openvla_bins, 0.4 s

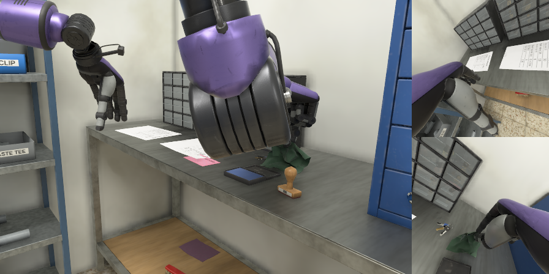R 272 8 1026, 16 93 32, 85 -30 44, 0, tips 27 72 216, 28 97 218, 12 79 110, -17 75 98, -39 74 89. L -351 -64 1175, -1 98 22, -11 21 -97, 168, tips 26 19 216, 37 -182 218, 7 -183 219, -22 -184 213, -49 -181 180. Camera 1207, 1 -98 -22

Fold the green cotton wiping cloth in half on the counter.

146 122 117 137 159 116 0 128 128 128 128 128 128 128 128 128 128 128 128 128 128 128 128 128 128 128 128 128 255 128 128 128 128 128 128 128 128 128 128 128 128 128 128 128
